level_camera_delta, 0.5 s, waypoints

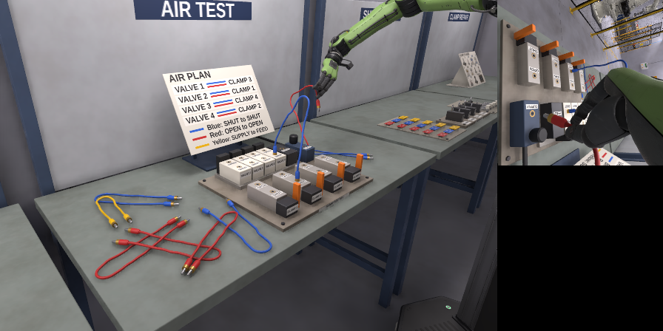R 269 260 1322, -54 84 -3, -2 -5 -100, 0, tips 21 41 125, 21 59 127, 6 33 91, -11 39 106. Base. Camera 1361, 0 39 92, 100 0 0

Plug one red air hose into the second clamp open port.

R503478494505470513500t499508498i500495498m500500500r500500500 B500500500
